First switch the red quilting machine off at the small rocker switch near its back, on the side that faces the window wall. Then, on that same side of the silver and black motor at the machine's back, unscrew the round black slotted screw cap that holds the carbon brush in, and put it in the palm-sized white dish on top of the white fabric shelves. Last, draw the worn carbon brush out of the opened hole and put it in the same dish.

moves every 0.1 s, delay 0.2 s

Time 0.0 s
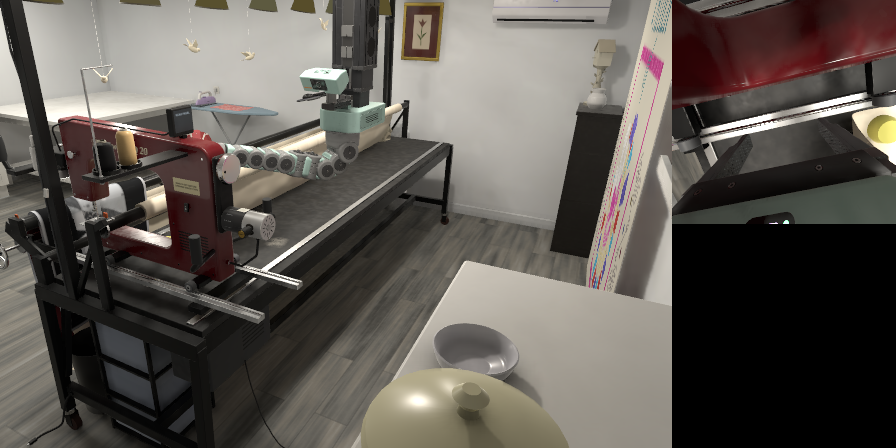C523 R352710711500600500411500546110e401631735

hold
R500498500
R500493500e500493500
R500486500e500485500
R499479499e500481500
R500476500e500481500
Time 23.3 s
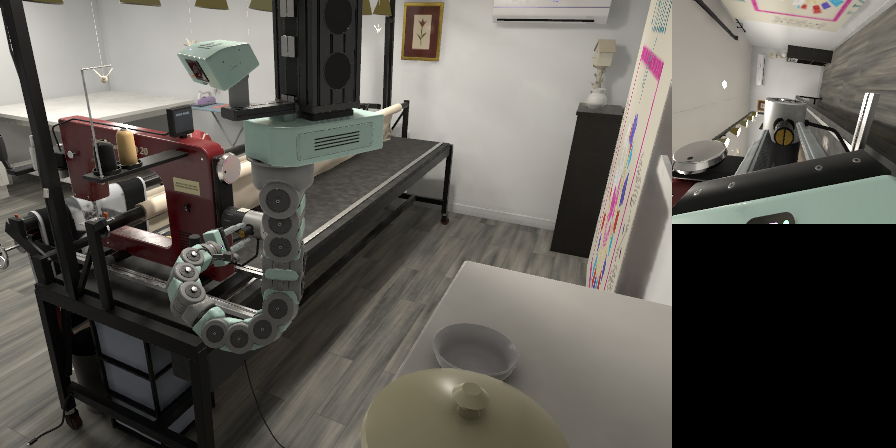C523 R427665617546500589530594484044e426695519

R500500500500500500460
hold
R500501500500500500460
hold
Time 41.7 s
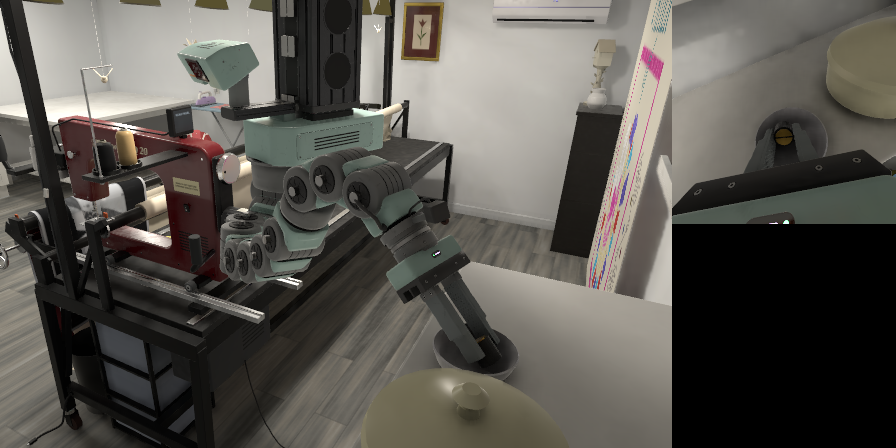C523 R552601378553568449431500428030e484589442

R500500500500500500510
R500500500500500500507
hold
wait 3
R499495501
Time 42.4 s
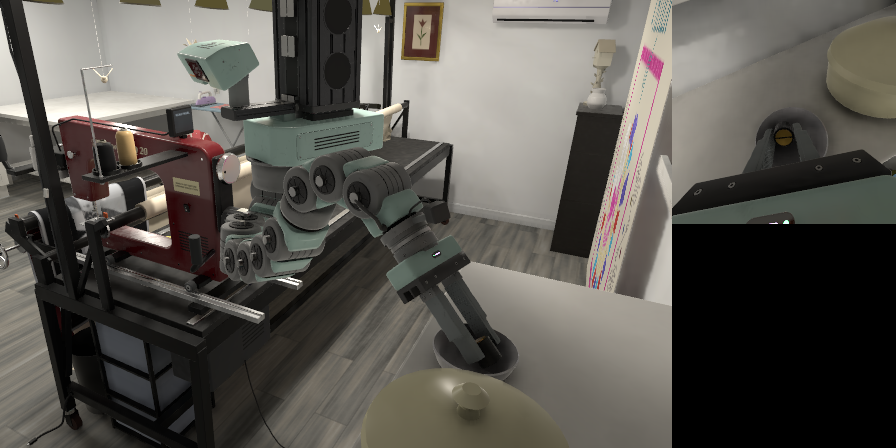C523 R552601378553568450431500428037e484589442

R497485503
R494475505499500499500
R489469506496500497500
R489470507495500495500
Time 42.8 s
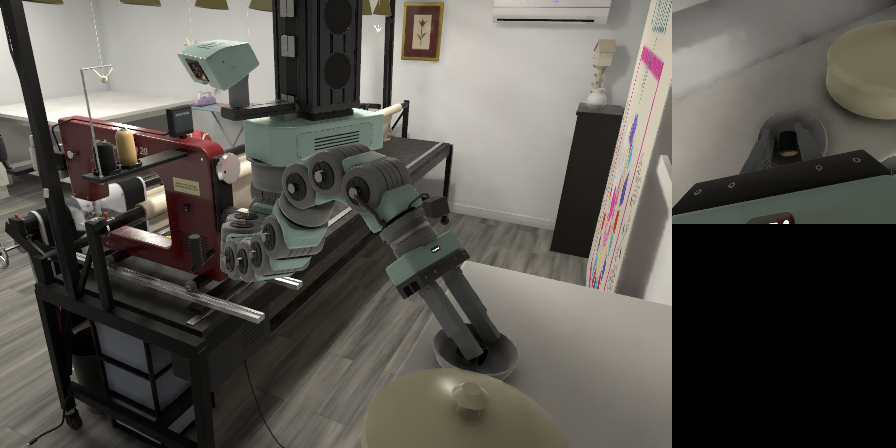C523 R552598379553568450431500428037e484587442

R490476506495500494500
R493484504496500495500
R496494501
hold
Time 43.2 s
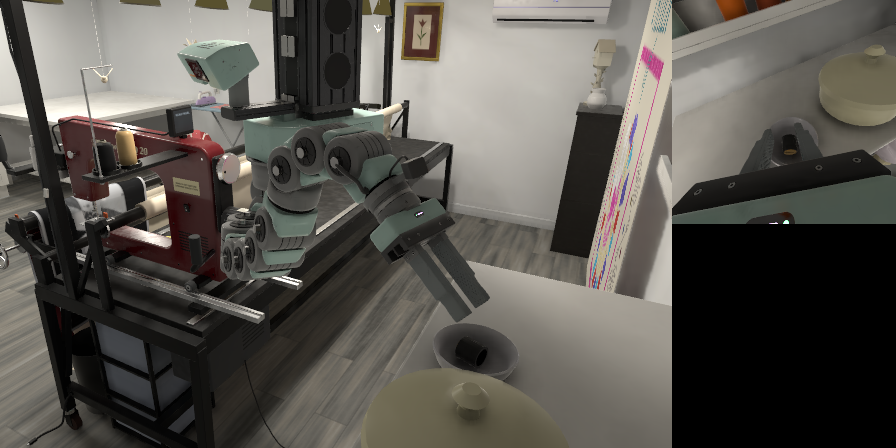C523 R547585382557561445431500428037e480585443

hold
hold
R499498497501505493500
R498496493502511486500
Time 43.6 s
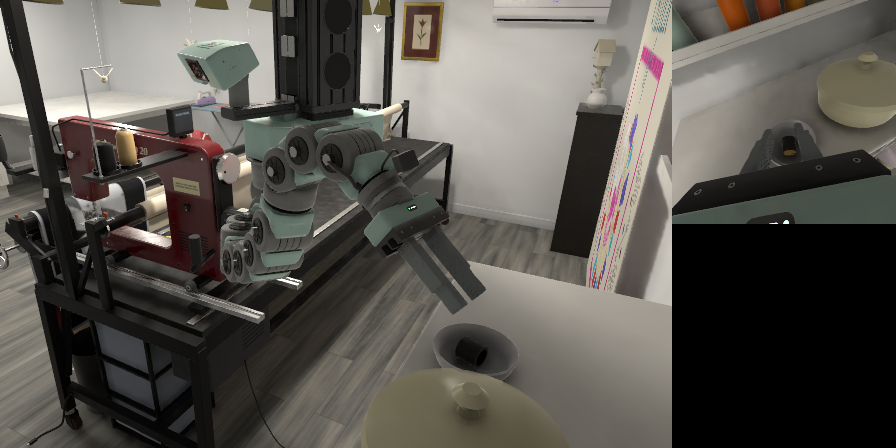C523 R546584382558559444431500428037e479585443

R497494491502517480500e524530516
R496491490502522477500e548533524
R493492493502524479500e565527532
R490496496502525484500e571515536
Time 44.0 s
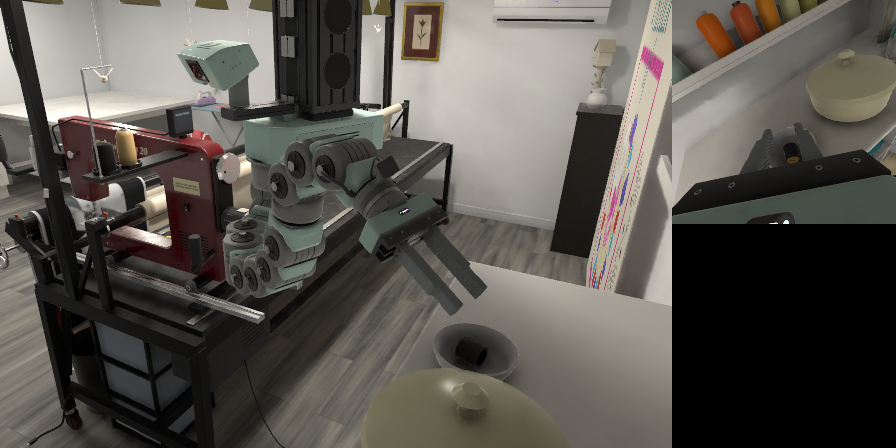C523 R545582379559547435421519442037e484593446

R488499499502526488497e568506538
R483500506501528494500e566499542
R476502513501530499500e563496545
R470504520501531502500
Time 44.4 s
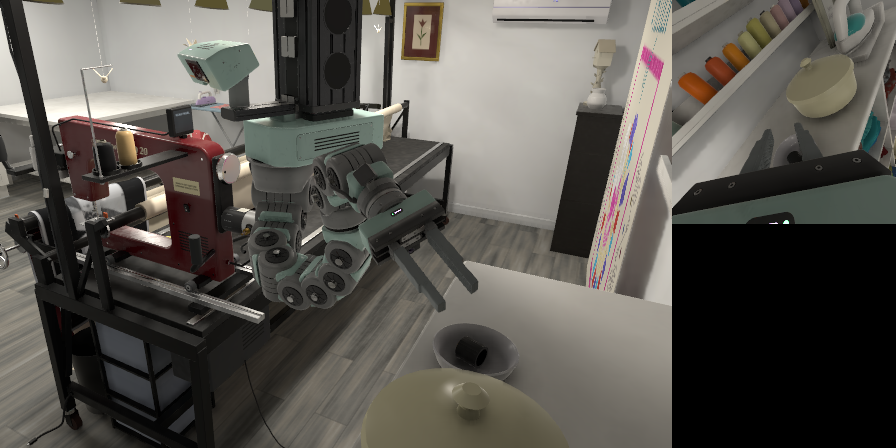C523 R540580378543537418413541473037e510601460

R458510530502533507500
R447517540504535511500
R439521547505535512500
R436523551506535512500
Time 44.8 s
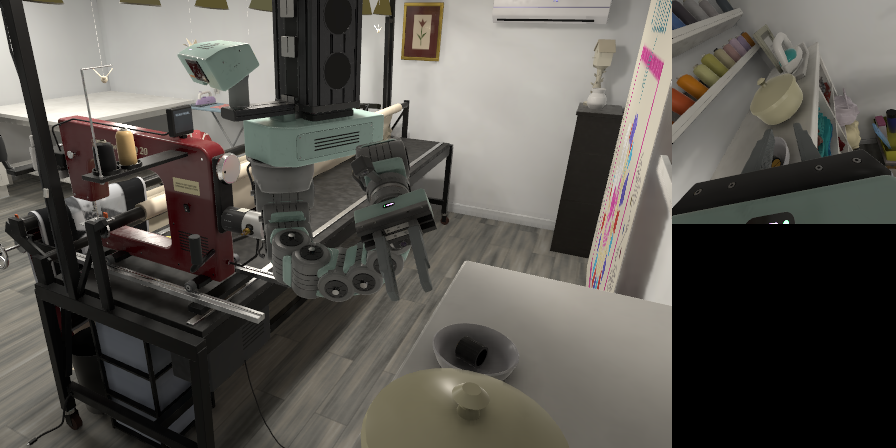C523 R521585391495542409408535521034e538601484

R435525554506534513497
R435525555506533514500
R436524556506532514500
R437522556506531515500
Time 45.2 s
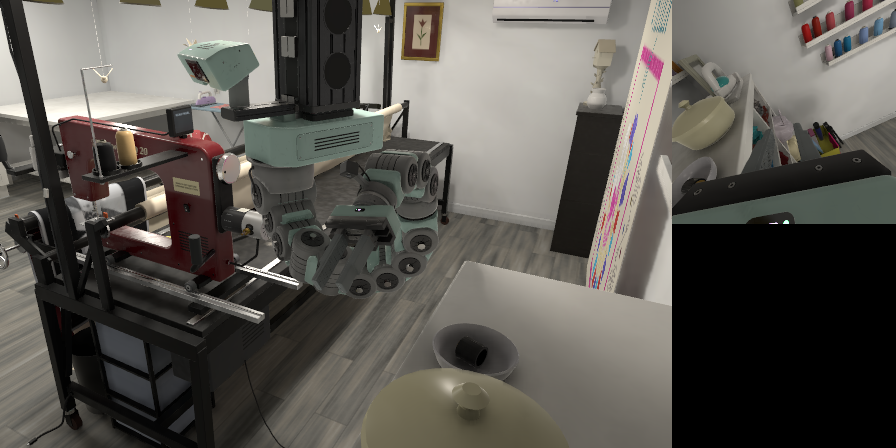C523 R493596413448543426424516563034e550610492

R438522556506530515500
R439522557507530516500
R439522557508530516500
R441521557509529516497
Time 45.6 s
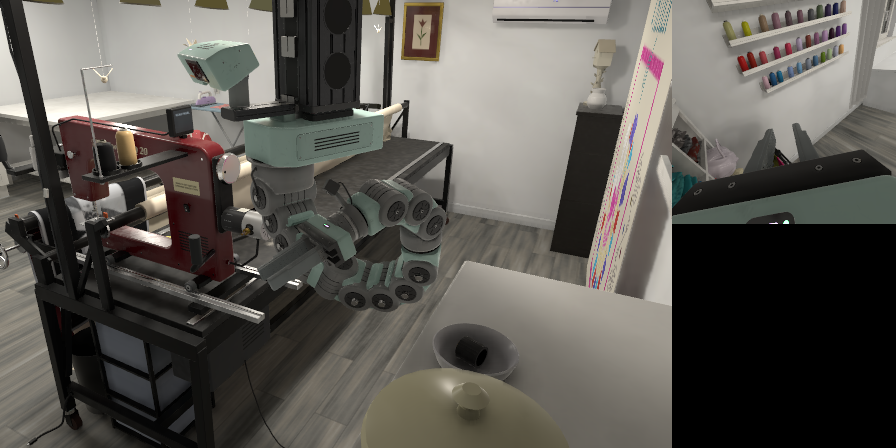C523 R469605433418535455452499587031e551623488

R442520558511529516500
R442520558512529516500e443560480
R443520558514529515500e436559487
R445520558516530514500e425560490
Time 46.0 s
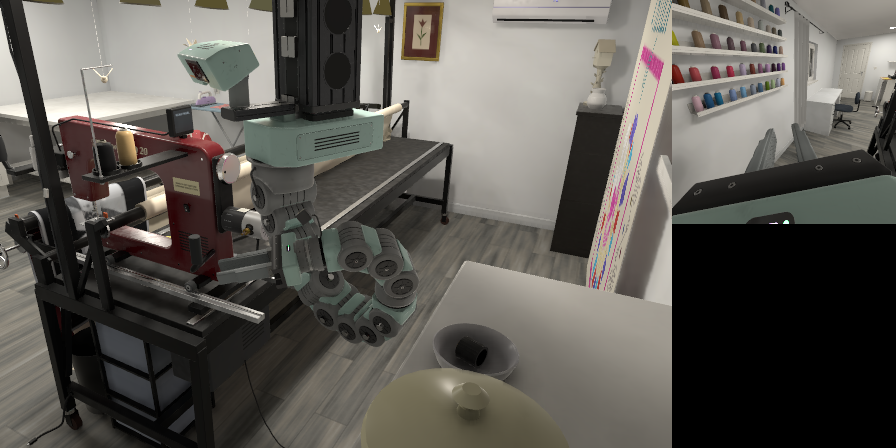C523 R440616460401513502499478598028e529656476

R447519558518530512500e418558496
R450519559519530509496e417553507
R455521562519530505500e421547517
R459522565519530502500e427541526
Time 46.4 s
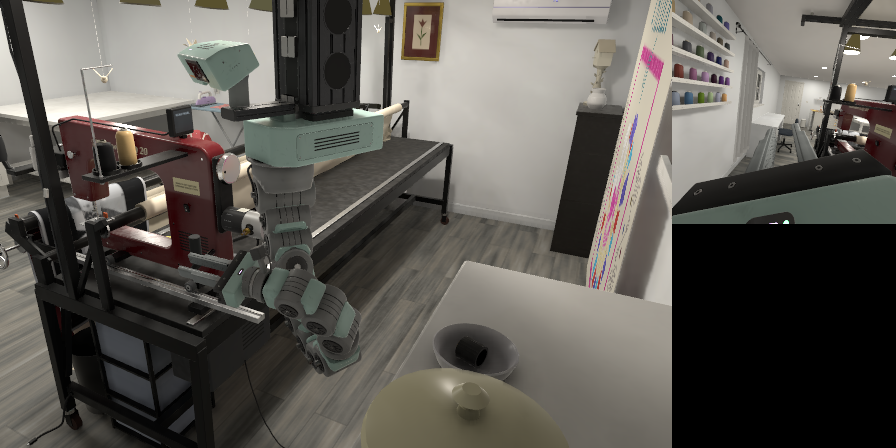C523 R419623482409491540540461583028e504676474

R466523568517530499500e437534533
R473524571515530496500e446528537
R481524574512529494500e455523539
R488524576509528492500
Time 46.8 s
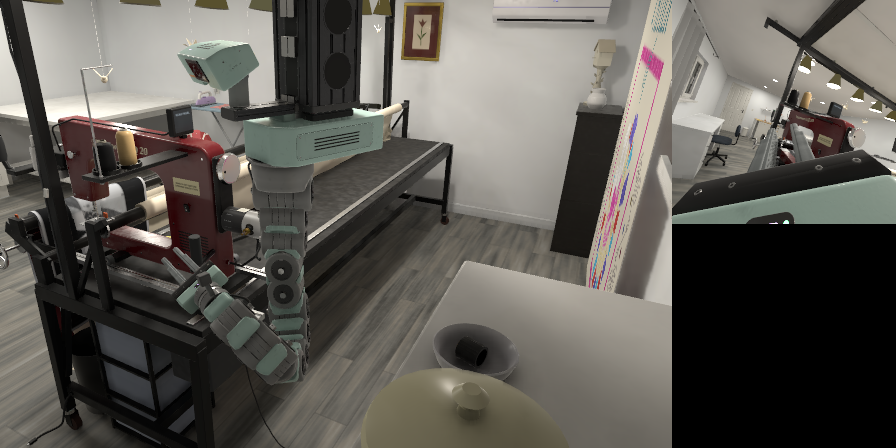C523 R402634515438472573573444540024e467697489

R495525577505528490500
R502526577502529489500
R509526576499530487500e477507527
R514526576497530485500e480503522
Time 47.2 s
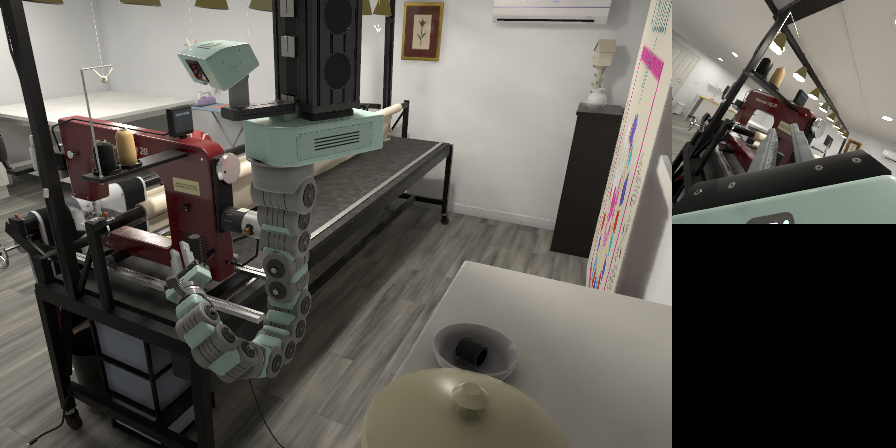C523 R398643544465469588575434506024e456703502

R519526572494531482500e478500518
R524527569491531480500e475498516
R526526563487530478500e472495511
R528524558483529476500e468491507
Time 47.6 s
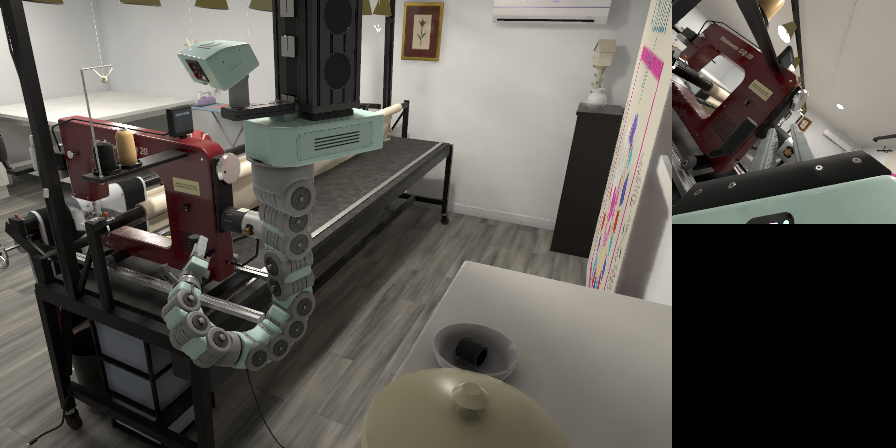C523 R405654575502477597553418479024e446705514

R526519547481524477500e468484495
R523515537481519480500e470477483
R517511526484514484500e474478486
R511508519488509489500e480485496
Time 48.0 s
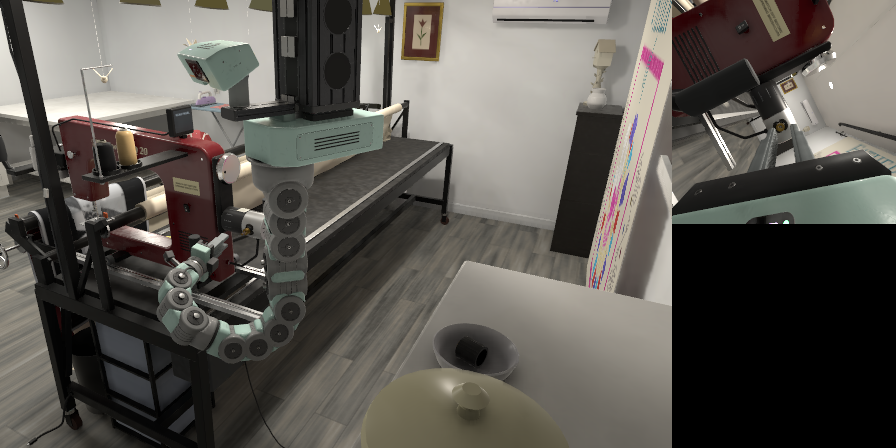C523 R416663598535493593515402486024e434702516

R506504510493504493500
hold
hold
R499500501
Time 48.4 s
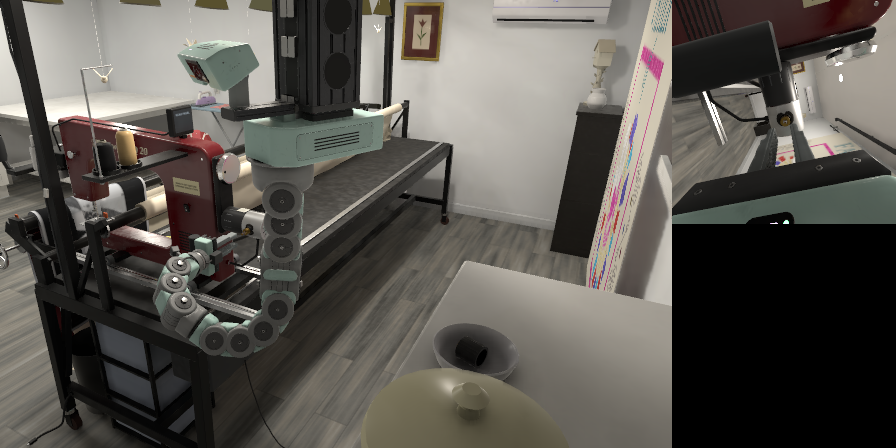C523 R421666605546500589500400500024e425696513

hold
R500500500
hold
hold
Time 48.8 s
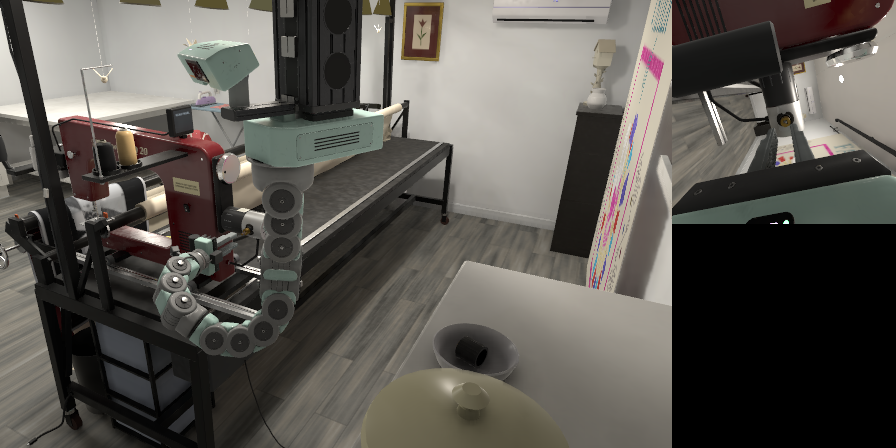C523 R421666605546500589500400500024e425695513

R504500509500500500496
R508499517
R511499520500501500495
R509499518500500500495
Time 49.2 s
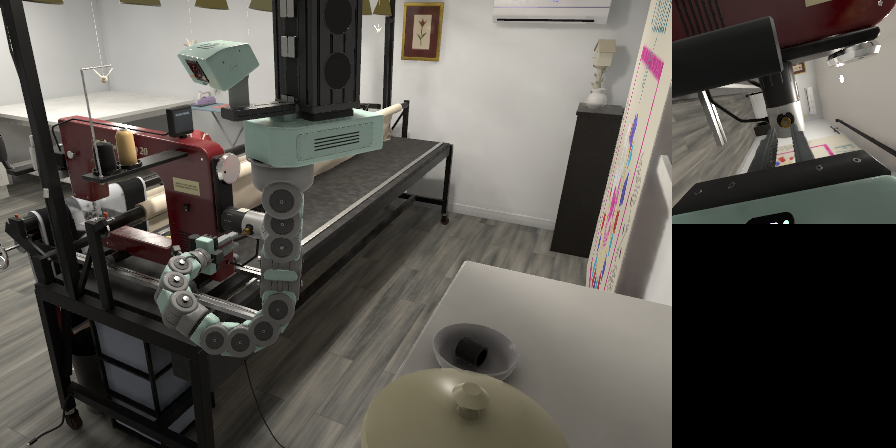C523 R423666609546500589500400500020e426696515

R508499516
R507499512
R503500507
hold
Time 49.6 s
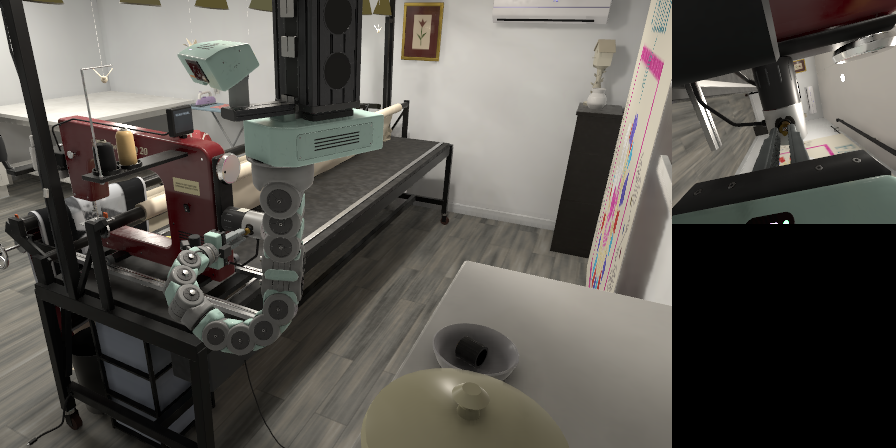C523 R426666616546500589500400500015e426696519

hold
R500499500500500500495
hold
R500500500
R500500500500500500496
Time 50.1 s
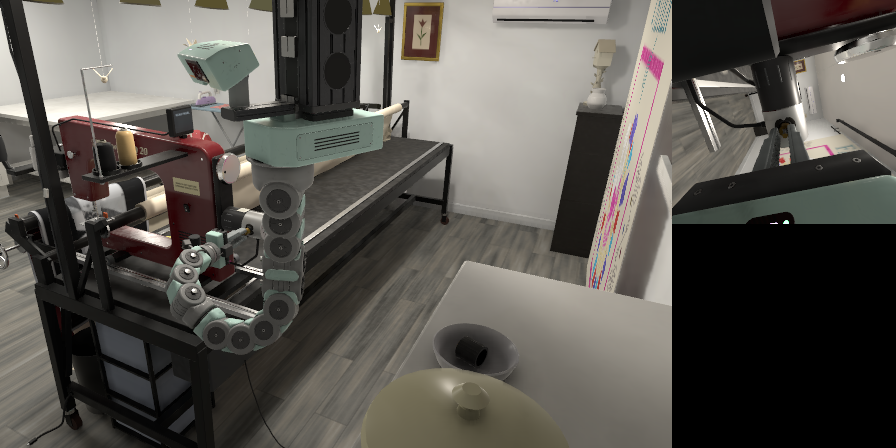C523 R426666616546500589500400500015e426696520

R500500500500500500497
hold
R500501500500500500497
hold
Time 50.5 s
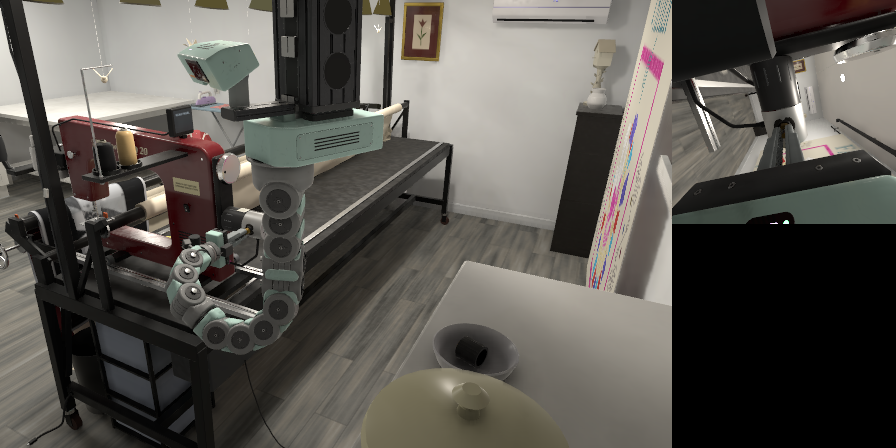C523 R426665616546500589500400500007e426696520

hold
hold
R497501495
R494501490
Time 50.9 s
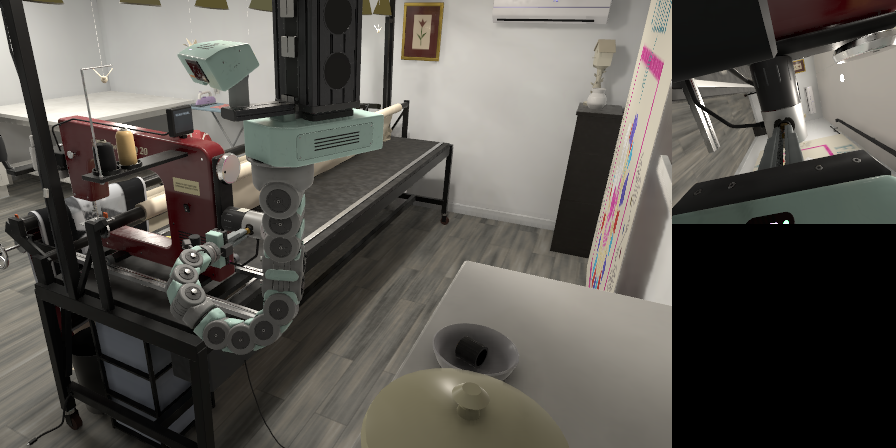C523 R426665616546500589500400500006e426696520

R493501487e498498491
R493501487e498497490
R492501485
R492501484
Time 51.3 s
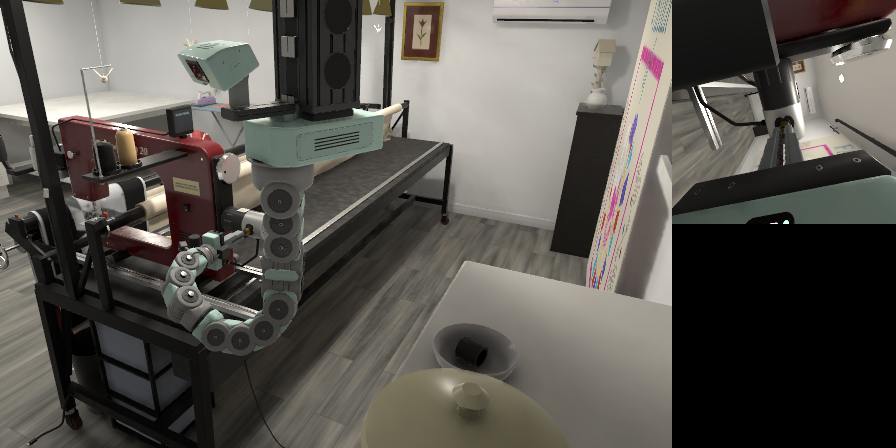C523 R424665612546500589499400500006e426696518

R495500490
hold
hold
R500500500
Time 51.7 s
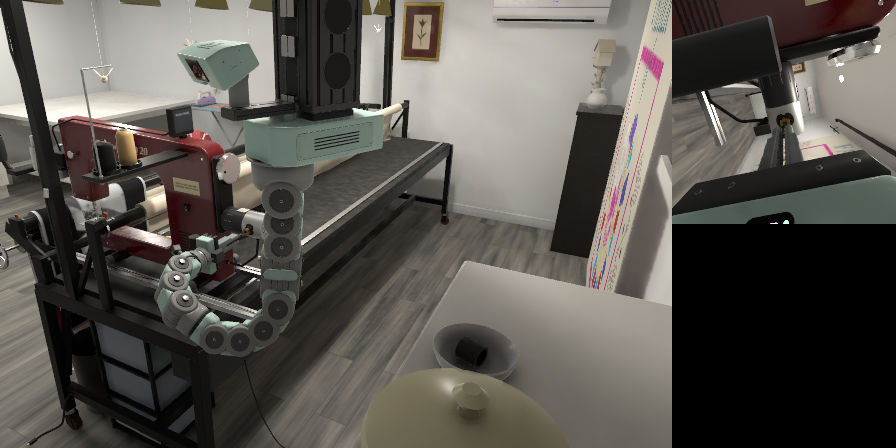C523 R421666607546500589500400500006e425695515

hold
R497498497503498503500
R493495491507493507500
R488491483512488511500
R482487475516483516500
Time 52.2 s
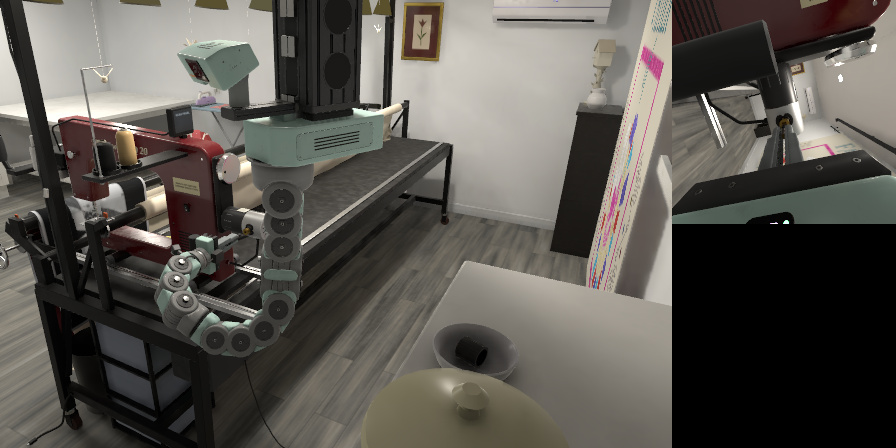C523 R420665606544499590503400497006e426696515

R476483466518478520500e539515495
R472480457518474522500e542514497
R470478448514471523500e540508492
R470478441509469522500e535503488
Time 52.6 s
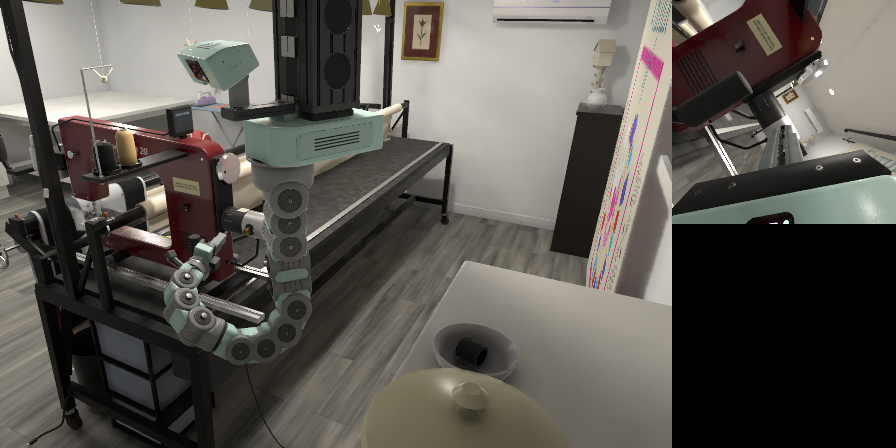C523 R412659594519485597532407480006e440701512

R472479436505469519500e530501489
R475478432502470517500e525498487
R479479428499470515500e522495482
R485479424496471512500e522492476
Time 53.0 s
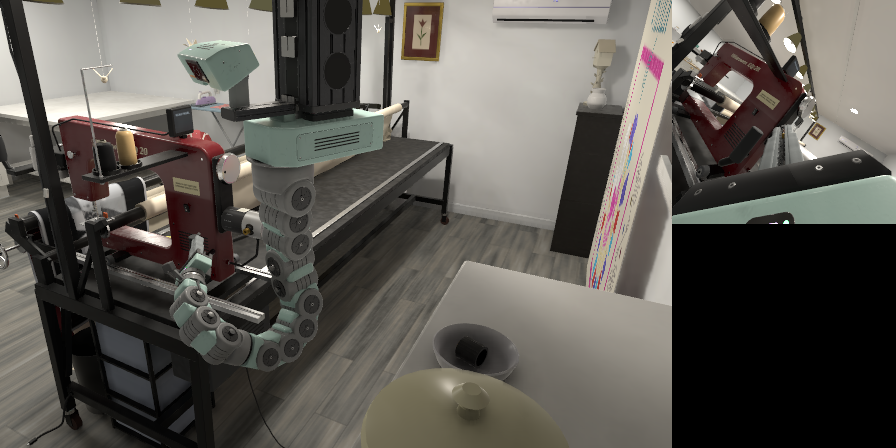C523 R400650567481475595566425494006e455703508

R491480421494472509500e523488471
R497480420492473507500e528484467
R505480420491473506500e534481465
R514480422488473504500e541476465
